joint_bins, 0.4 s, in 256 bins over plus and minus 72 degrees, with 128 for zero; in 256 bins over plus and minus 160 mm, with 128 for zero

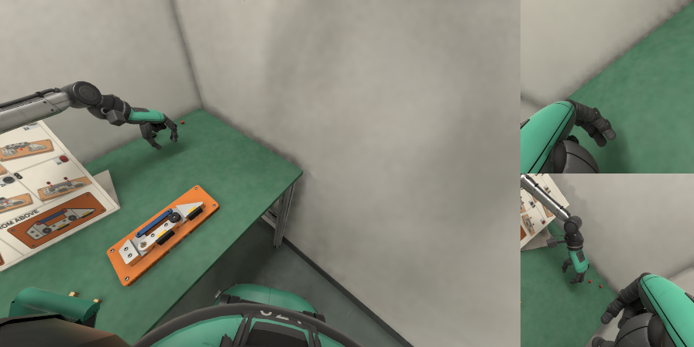R joints 123 2 -76 51 -65 83 163, 498 123 427, 0 0 -100, 26 97 0, 8, tips 15 31 125, 15 63 125, 6 43 74, -10 40 66, -21 39 59. L joints 83 83 -85 93 104 -48 -27, 513 411 73, 0 0 -100, -86 51 0, 39, tips 15 -20 125, 24 -74 125, 7 -74 125, -10 -40 66, -21 -39 60. Torso joints 256. Base. Camera 127 14 453, 61 12 -78, 17 -99 -2

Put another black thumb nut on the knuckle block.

128 128 128 128 128 128 128 19 128 128 128 128 128 128 128 128 128 128 128 128 128 128 128 128 126 128 125 107 132 164 104 128 128 128 128 128 128 128 128 128 128 128 128 128 128 128 128 128 128 128
